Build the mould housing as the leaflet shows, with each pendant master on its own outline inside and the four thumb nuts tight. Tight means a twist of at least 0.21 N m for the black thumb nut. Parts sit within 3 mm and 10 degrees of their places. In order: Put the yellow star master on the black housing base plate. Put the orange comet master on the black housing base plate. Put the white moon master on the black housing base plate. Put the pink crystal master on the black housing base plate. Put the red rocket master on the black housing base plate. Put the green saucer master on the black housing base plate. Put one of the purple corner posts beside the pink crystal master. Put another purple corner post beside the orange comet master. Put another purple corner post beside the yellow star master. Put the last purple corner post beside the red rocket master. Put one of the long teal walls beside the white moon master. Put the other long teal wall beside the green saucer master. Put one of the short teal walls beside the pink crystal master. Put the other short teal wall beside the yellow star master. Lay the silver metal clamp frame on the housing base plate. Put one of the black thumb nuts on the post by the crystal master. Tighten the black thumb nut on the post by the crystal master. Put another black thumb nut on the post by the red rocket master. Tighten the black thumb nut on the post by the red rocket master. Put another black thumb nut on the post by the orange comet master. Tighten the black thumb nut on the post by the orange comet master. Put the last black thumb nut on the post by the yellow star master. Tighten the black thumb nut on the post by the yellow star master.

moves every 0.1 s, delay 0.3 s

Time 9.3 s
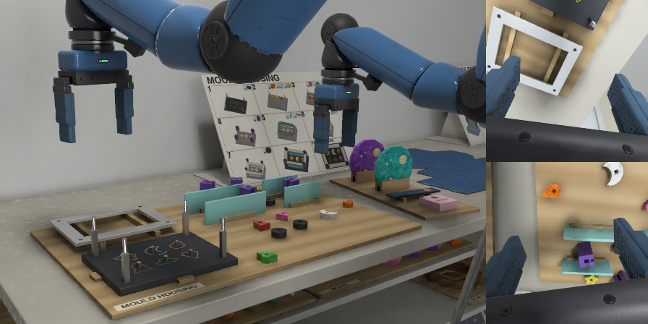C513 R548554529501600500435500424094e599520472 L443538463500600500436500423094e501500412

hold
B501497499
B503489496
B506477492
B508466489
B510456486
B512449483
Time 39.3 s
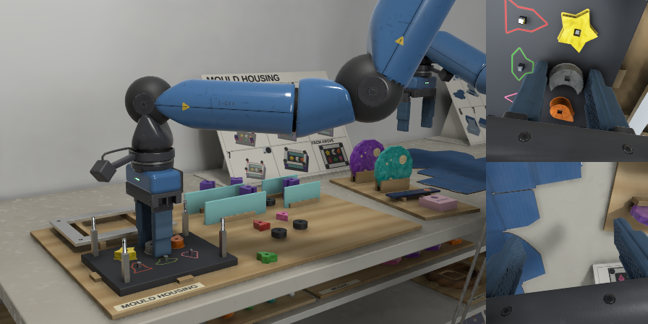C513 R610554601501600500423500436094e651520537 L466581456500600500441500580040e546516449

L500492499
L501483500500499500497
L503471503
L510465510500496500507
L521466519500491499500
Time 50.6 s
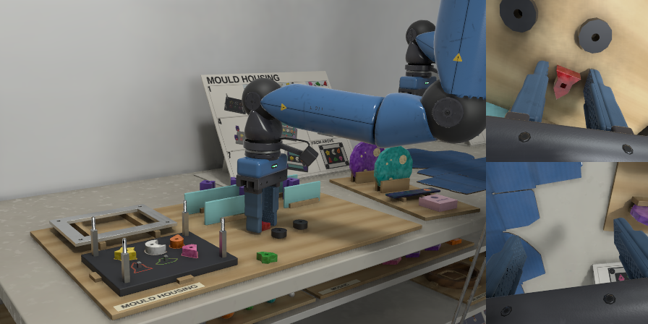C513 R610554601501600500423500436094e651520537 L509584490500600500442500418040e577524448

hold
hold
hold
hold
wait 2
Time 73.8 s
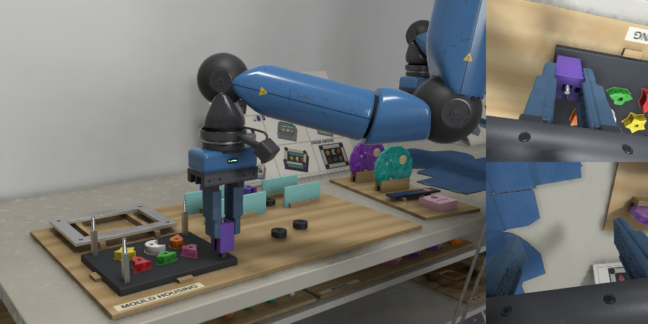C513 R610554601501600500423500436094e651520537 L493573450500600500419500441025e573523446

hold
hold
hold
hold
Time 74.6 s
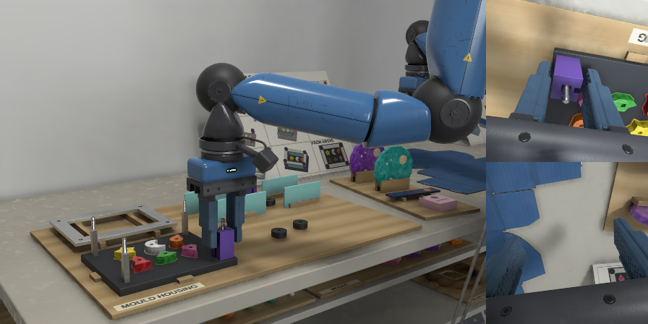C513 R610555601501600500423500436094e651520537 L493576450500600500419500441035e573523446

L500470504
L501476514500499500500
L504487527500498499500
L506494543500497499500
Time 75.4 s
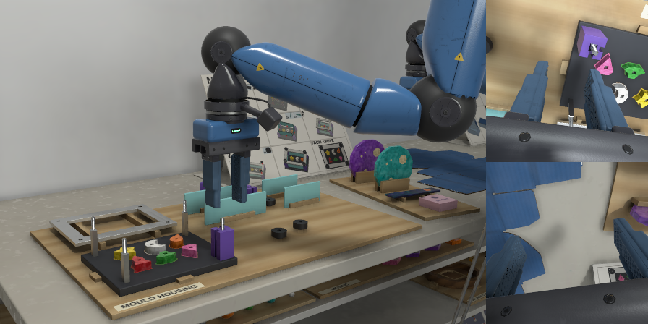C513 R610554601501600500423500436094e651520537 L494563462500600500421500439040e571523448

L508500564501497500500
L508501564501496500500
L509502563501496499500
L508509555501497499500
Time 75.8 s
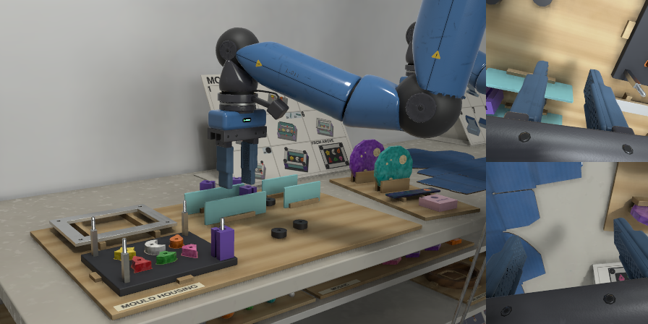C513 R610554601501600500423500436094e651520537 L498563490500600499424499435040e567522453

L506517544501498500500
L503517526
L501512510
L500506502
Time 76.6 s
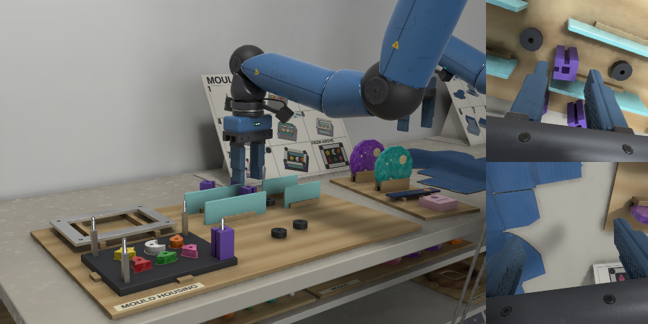C513 R610555601501600500423500436094e651520537 L503570524500600500428500431040e559518468

L500505501500495500500
L500512500
L500518499500499500500
L500517499
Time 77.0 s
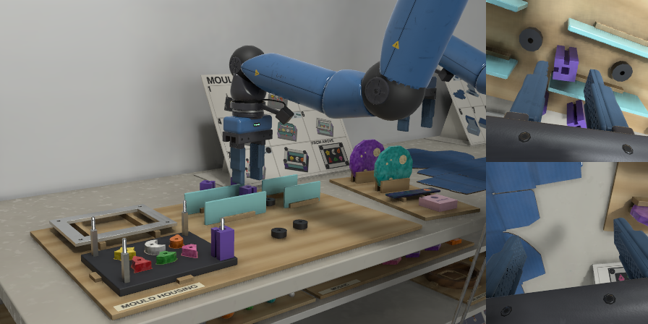C513 R610555601501600500423500436094e651520537 L503570524500600500429500429040e559518468

L500511500
L500505500
hold
hold
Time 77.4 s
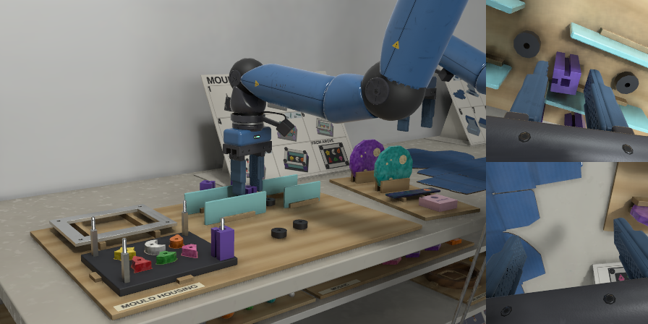C513 R610554601501600500423500436094e651520537 L503577524500600500431500427040e559518468

L500499500500500500460
hold
L500500500
hold
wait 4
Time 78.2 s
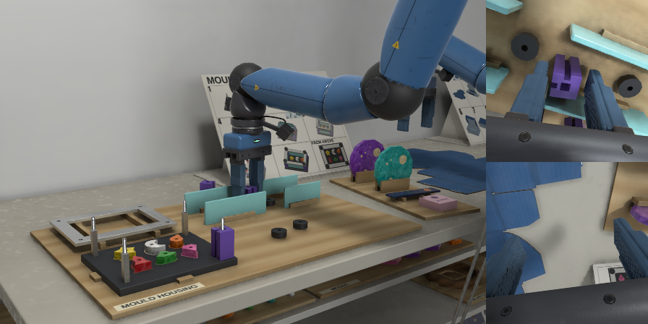C513 R610554601501600500423500436094e651520537 L503578524500600500431500427040e559518468

hold
hold
hold
hold
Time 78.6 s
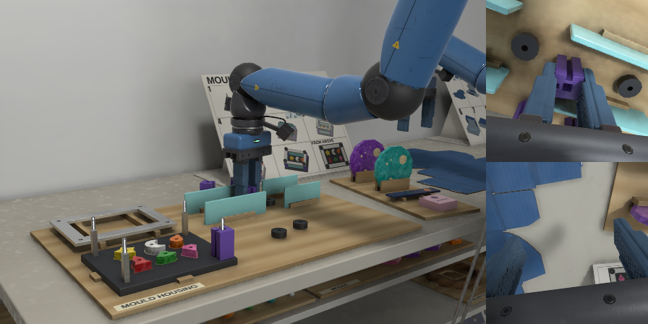C513 R610554601501600500423500436094e651520537 L503578524500600500431500427025e559518468

L501494500
L500486499500502500500
L496473491500510500500
L490463480500519500500
L483462468500531500500
L477466458500541500500
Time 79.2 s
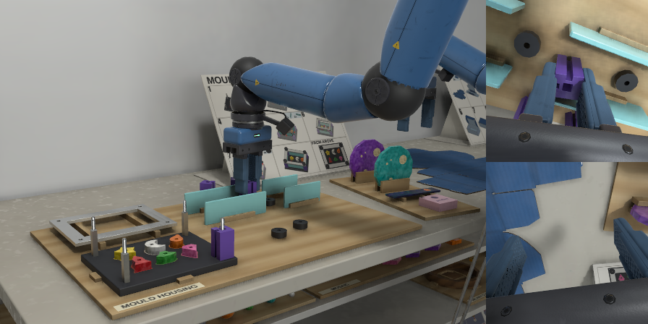C513 R610555601501600500423500436094e651520537 L502574523500600500429500430025e560518467

L474478454499546500500
L474490453499547500500
L475496453499547500500
L475499452499547500500
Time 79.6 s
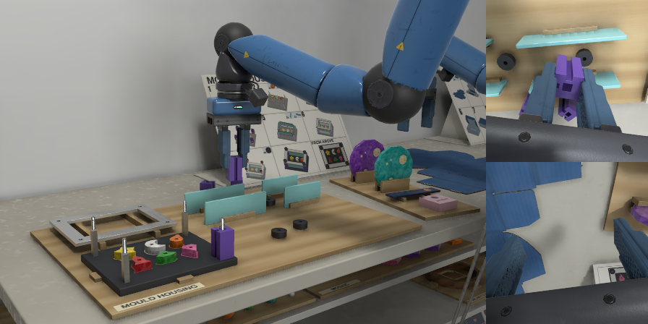C513 R610554601501600500423500436094e651520537 L494559508500600501404500473025e558519463

L476500453499547501500
L476500454500545501500
L480501461500538500500
L488503476499524500500
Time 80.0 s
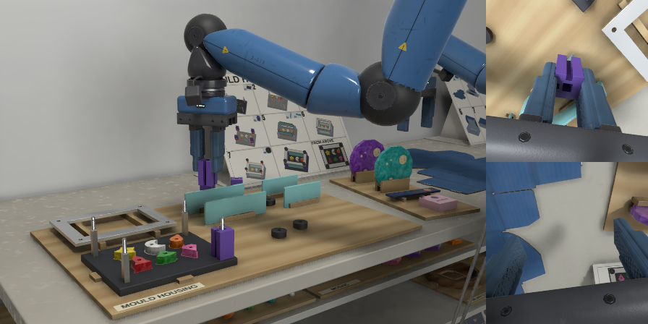C513 R610555601501600500423500436094e651520537 L483557488501600500410500543025e555519458

L494503490499511501500
L498502497
hold
L501500500500500500500
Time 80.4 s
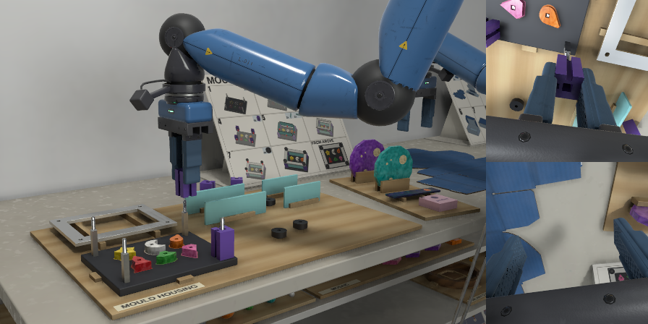C513 R610554601501600500423500436094e651520537 L476558474500600500439500580025e552518454

hold
hold
L499500501
L499501501
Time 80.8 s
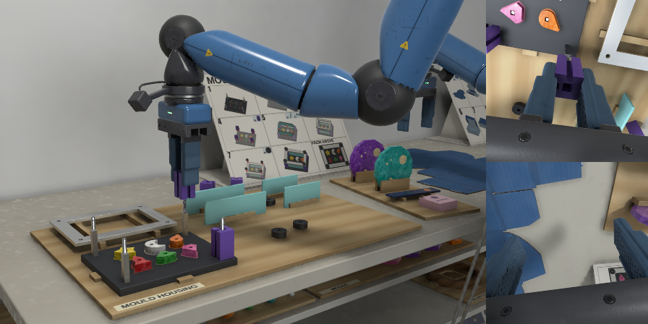C513 R610555601501600500423500436094e651520537 L476558474500600500441500580025e552518454

L500503501
L500505500
L500506500
L501505500
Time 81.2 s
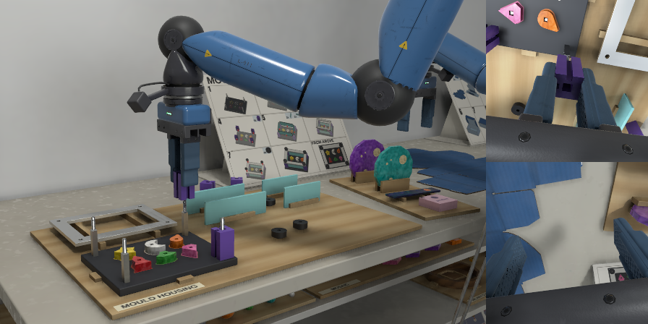C513 R610554601501600500423500436094e651520537 L476559474500600500441500580025e551518454

L501505500
L500505500
L500505500
L500505500
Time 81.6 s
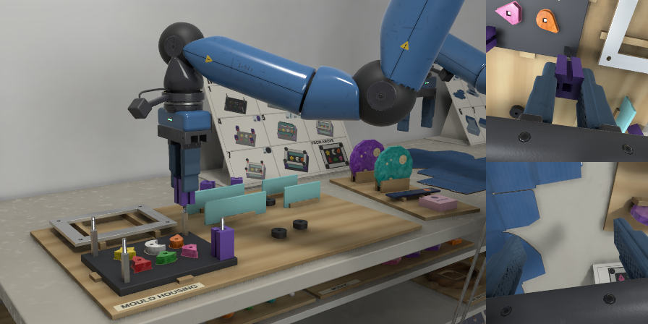C513 R610554601501600500423500436094e651520537 L476561474500600500441500580025e552518454

L500505500
L500505500
L500505500
L500504500
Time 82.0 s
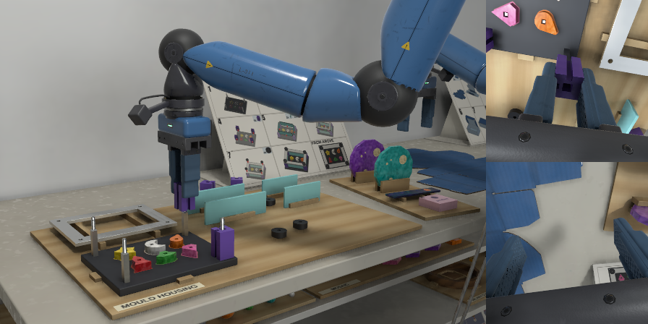C513 R610554601501600500423500436094e651520537 L476564474500600500441500580025e552519453

L500504500
L500503500
hold
hold
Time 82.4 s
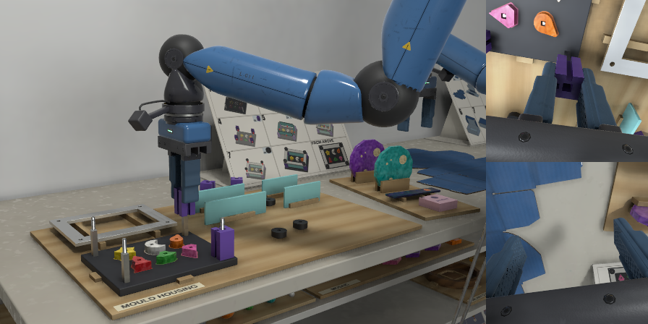C513 R610554601501600500423500436094e651520537 L476566474500600500441500580025e553519453

hold
L500504500
L500509501
L500511501
L500512500
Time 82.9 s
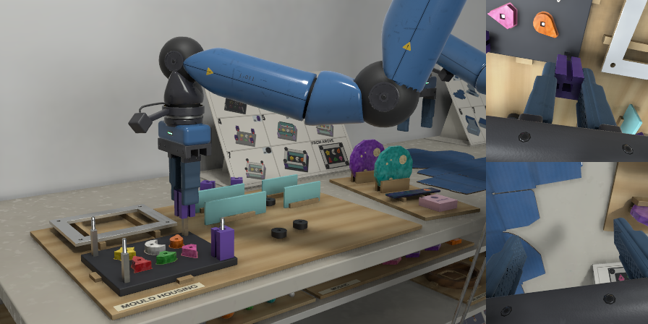C513 R610554601501600500423500436094e651520537 L476567474500600500441500580025e553519453

L500512500
L500511500
L500508500
L500506500500500500515
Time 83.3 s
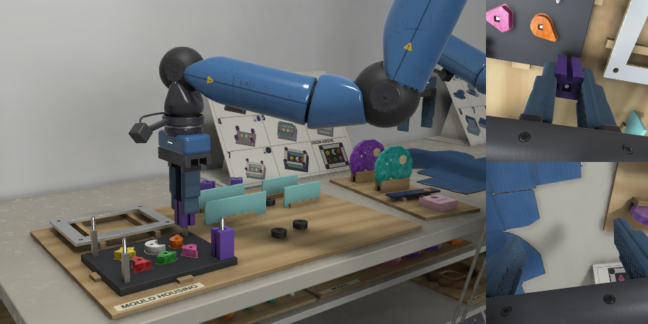C513 R610554601501600500423500436094e651520537 L476571474500600500441500580025e553519453

L500503500500500500510
hold
hold
hold
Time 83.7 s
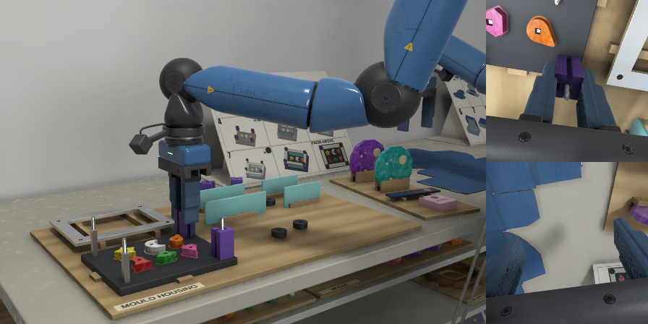C513 R610554601501600500423500436094e651520537 L476575474500600500441500580025e553519453

L500500500
L500499500
L500494500
L500488500500500500505
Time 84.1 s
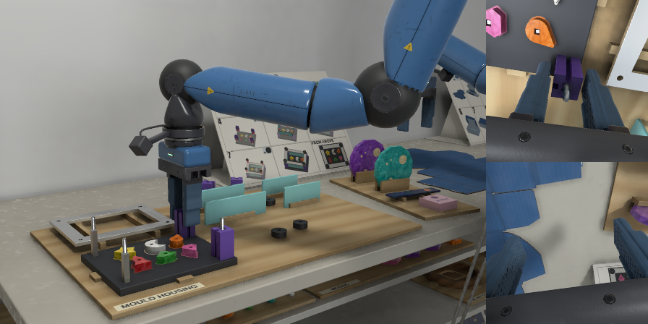C513 R610555601501600500423500436094e651520537 L476576474500600500441500580035e553519453

L500478501
L501470503500499500500
L504475512500495500500
L508486524500490500500
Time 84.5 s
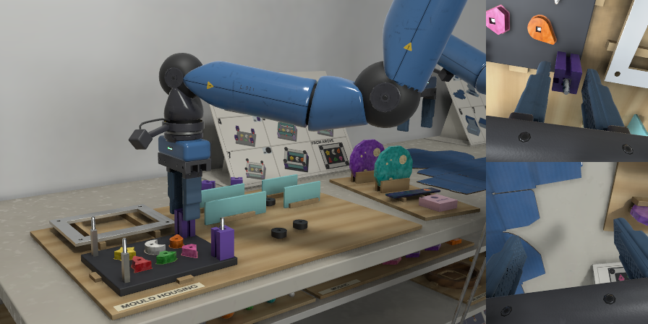C513 R610554601501600500423500436094e651520537 L476572474500600500441500580035e553519453

L512494540500484500500
L516498552500479499500
L519500558500476499500
L520500561500476500500
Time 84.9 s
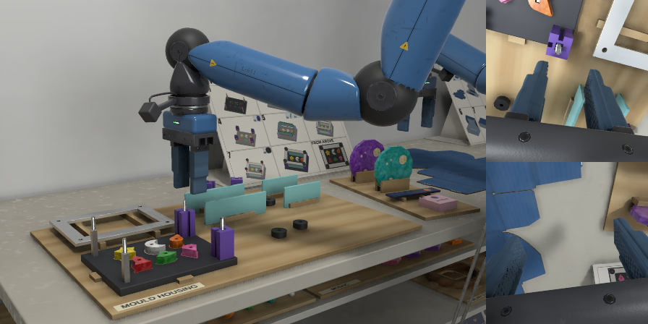C513 R610554601501600500423500436094e651520537 L478563482500600500432500573040e553519455

L520500561501476500500
L518500561501475500500
L518501560501475500500
L518502558501476500500
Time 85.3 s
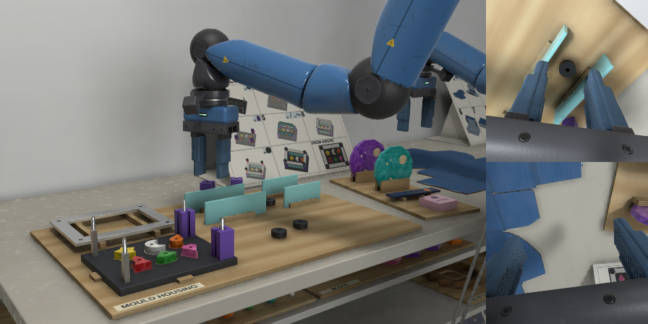C513 R610555601501600500423500436094e651520537 L486563508500600499411500545040e553517463

L516510550500479500500
L513517539500484500500
L507516523501490500500
L502511509
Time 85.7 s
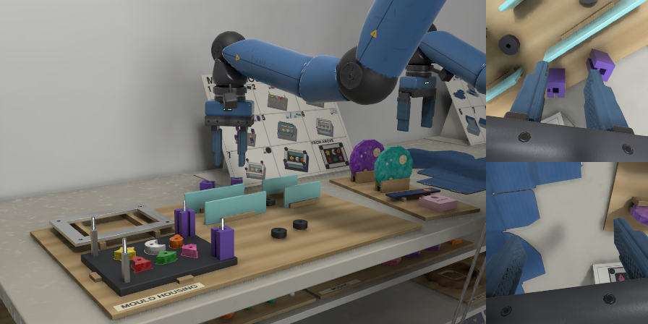C513 R610554601501600500423500436094e651520537 L494564534500600500400500510040e551513475

L500506501501499500500
hold
hold
hold
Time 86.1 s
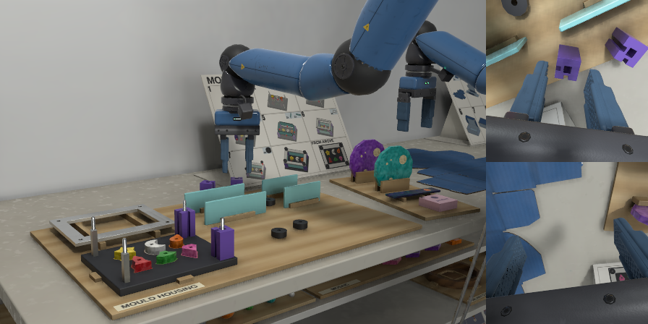C513 R610555602501600500423500436094e651520537 L497570542500600499400500497040e550510482

L500501500
L500504500500499500500
L500512499
L500518499
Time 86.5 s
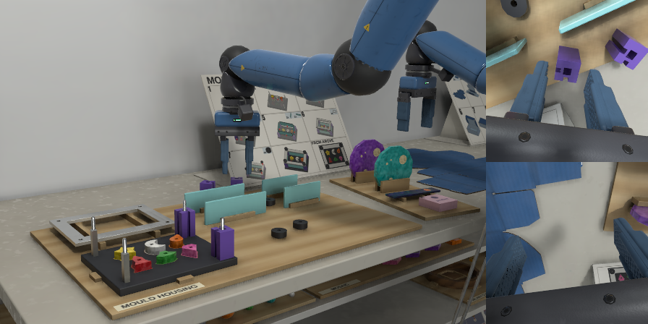C513 R610554601501600500423500436094e651520537 L497570542500600500400500497040e550510482

L500517499
L500511500
L500505500
hold
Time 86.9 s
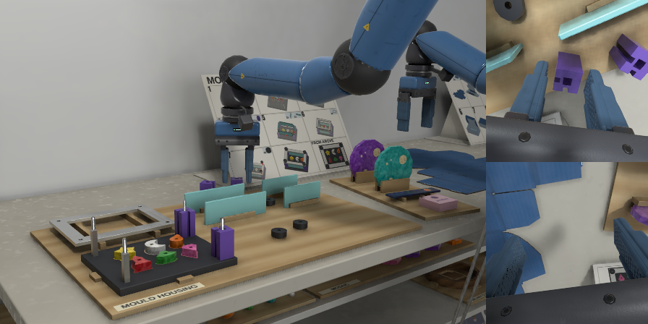C513 R610554601501600500423500436094e651520537 L497576542500600500400500496040e550510482

hold
L501500499500500500460
L500500500
hold
hold
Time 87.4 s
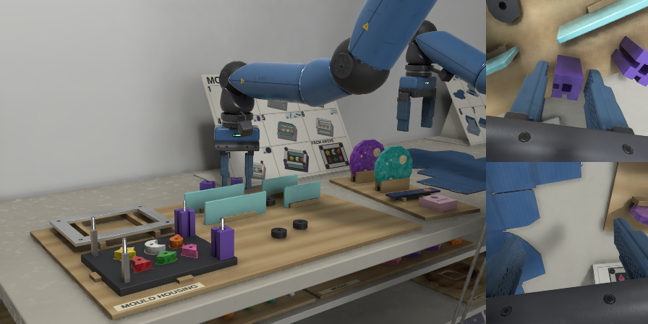C513 R610555601501600500423500436094e651520537 L497578542500600500400500496040e549509482

hold
hold
hold
hold
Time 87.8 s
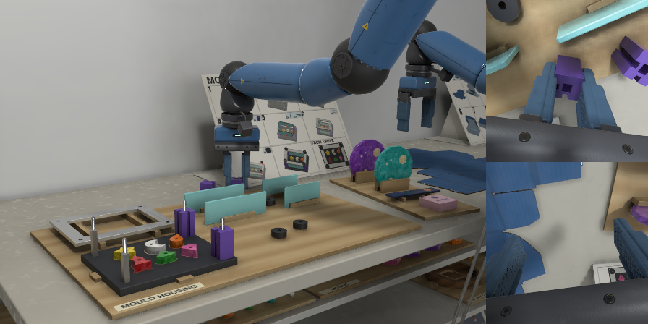C513 R610554601501600500423500436094e651520537 L497578542500600500400500496025e549509483

hold
L501494500
L500486499
L495472493500502500500
L489461483500505500500
L481460468500510500500
L472465453500514500500
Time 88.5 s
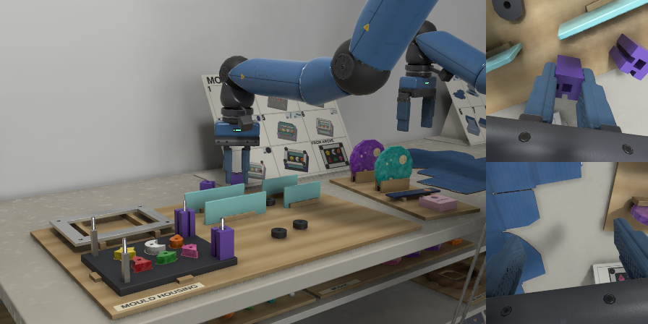C513 R610555601501600500423500436094e651520537 L497574542500600500400500497025e550510482

L467478444500517499500
L466491441499518499500
L465498441499518500500
L465499442499518501500
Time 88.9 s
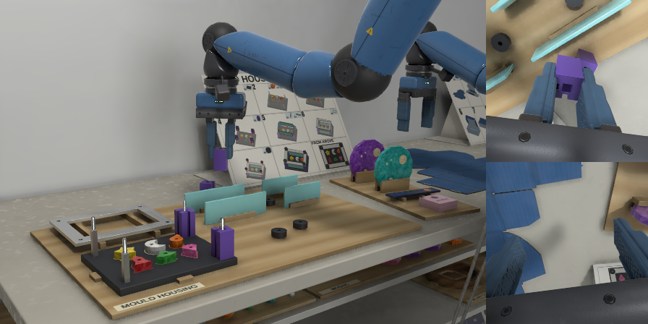C513 R610555601501600500423500436094e651520537 L487558526500600501401500513025e548512476

L465499442499518501500
L465499441500518500500
L465500441500518500500
L465500441499518501500
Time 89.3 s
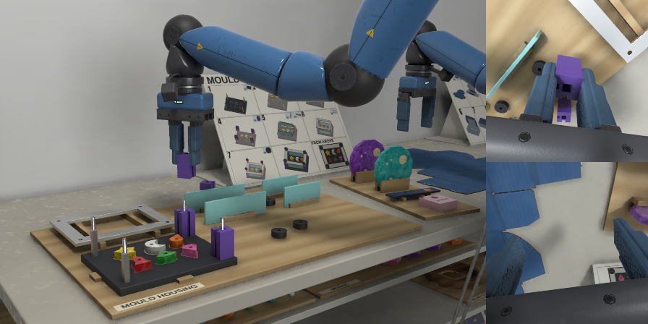C513 R610554601501600500423500436094e651520537 L472557500500600500408500540025e543513466

L464500441499518501500
L466500442500517500500
L469499447500516500500
L474498455499514501500
